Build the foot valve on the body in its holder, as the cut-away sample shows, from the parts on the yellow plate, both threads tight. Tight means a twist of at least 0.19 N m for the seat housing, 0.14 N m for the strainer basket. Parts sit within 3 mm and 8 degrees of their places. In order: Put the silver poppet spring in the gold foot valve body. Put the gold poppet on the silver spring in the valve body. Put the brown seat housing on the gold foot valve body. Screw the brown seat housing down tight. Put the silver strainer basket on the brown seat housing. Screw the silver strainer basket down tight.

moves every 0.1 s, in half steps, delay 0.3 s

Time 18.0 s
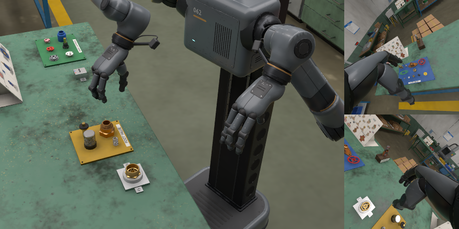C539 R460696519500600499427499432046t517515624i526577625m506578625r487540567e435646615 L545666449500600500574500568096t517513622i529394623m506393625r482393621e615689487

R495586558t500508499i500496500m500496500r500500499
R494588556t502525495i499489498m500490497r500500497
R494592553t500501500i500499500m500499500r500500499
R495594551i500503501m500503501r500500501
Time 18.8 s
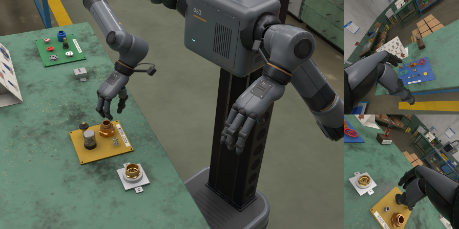C539 R457732541500600499427500432033t517523623i526572625m506573624r487540566e434659635 L545666450500600500574500568096t517513622i529394623m506393625r482393621e615689487

R498538514
R499522506
R500510503
R500504503
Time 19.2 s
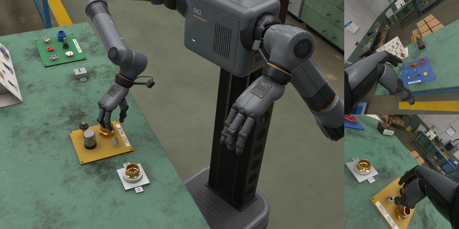C539 R456748548500600500427500432037t517520624i526574625m506574625r487540566e434664638 L545666450500600500574500568096t517513622i529394623m506393625r482393621e615689487

hold
hold
R500500500
hold
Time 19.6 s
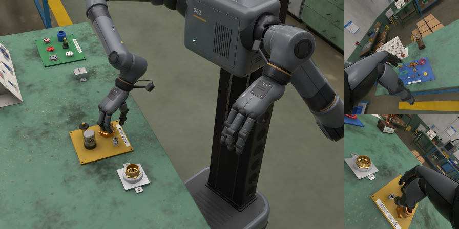C539 R456750549500600500427500432037t517520624i526574625m506574625r487540566e434665638 L545666450500600500574500568096t517513622i529394623m506393625r482393621e615689487

R500502500t500503500i500497500m500497500
R498510501t500505500i500498500m500498500
R495522504t501518497i499492499m500492498r500500498
R495540504t500501500i500499500m500499500r500500501
R496552501t501511497i499493499m500493498r500500499
R497550500t499493501i500501500m500501501r500500501
R499540498
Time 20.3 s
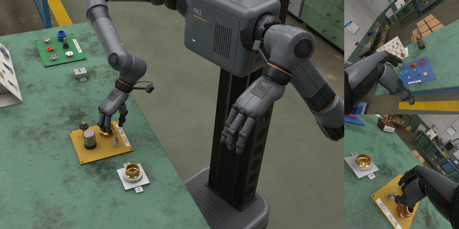C539 R455754549500600500427500432021t517531622i525568624m506568624r487540566e435667638 L545666450500600500574500568096t517513622i529394623m506393625r482393621e615689487

R500524500i500503501m500503501
R500512500
R500506500
R501504502
